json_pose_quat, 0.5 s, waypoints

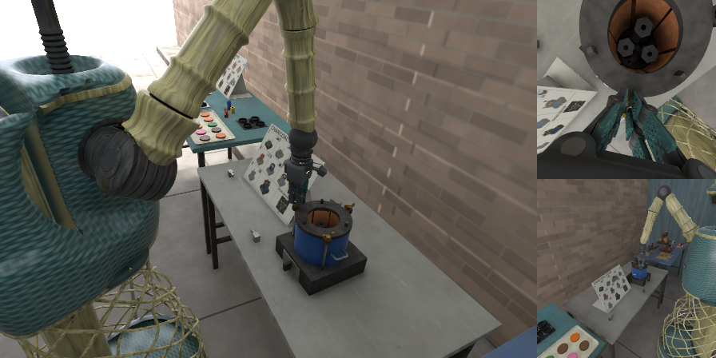R 557 -289 236, 1 0 -100, -99 -15 -1, 9. Base. Camera -189 -813 892, 63 56 -54, 68 -74 3
{"arm": {"position": [0.557, -0.289, 0.236], "rotation": [0.004, -0.758, 0.653, -0.003], "gripper": 0.009}, "base": [0.000, 0.000, 0.000]}

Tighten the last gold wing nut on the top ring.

{"arm": {"position": [0.557, -0.288, 0.235], "rotation": [0.002, -0.477, 0.879, 0.000]}}
